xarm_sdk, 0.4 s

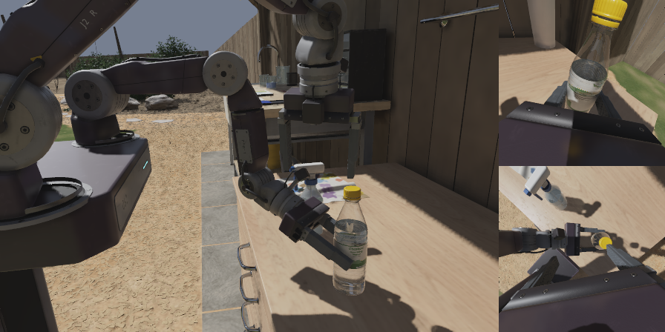R 493 -27 258, 6 16 -98, 84 -54 -4, 110. L 555 -55 78, 61 -68 -41, -74 -67 0, 58. Camera 290 -627 452, 12 95 -29, 99 -13 -5
right.set_servo_cartesian([492.9, -27.5, 257.9, -177.8, -9.7, 56.9])
right.set_gripper_position(850)
left.set_servo_cartesian([555.5, -54.7, 78.0, -179.9, -66.0, -47.9])
left.set_gripper_position(452)

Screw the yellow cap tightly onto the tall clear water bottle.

right.set_servo_cartesian([390.5, 9.9, 253.5, -172.1, -26.8, 55.0])
left.set_servo_cartesian([555.1, -54.9, 78.3, -180.2, -65.9, -47.6])
left.set_gripper_position(378)
